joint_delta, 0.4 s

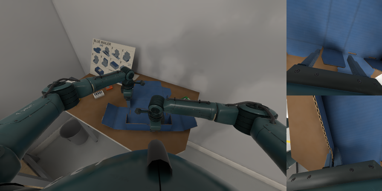R joints 64 18 -93 94 64 -81 -15, 396 -18 27, 1 0 -100, 100 8 1, 2. L joints 69 18 -83 55 73 -80 -48, 574 145 42, -1 1 -100, -100 -8 1, 88. Torso joints 494. Base. Camera 109 8 574, 70 7 -71, 10 -99 0

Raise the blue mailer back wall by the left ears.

R497498498494496505498498 L504539503590497477547500 B500500500
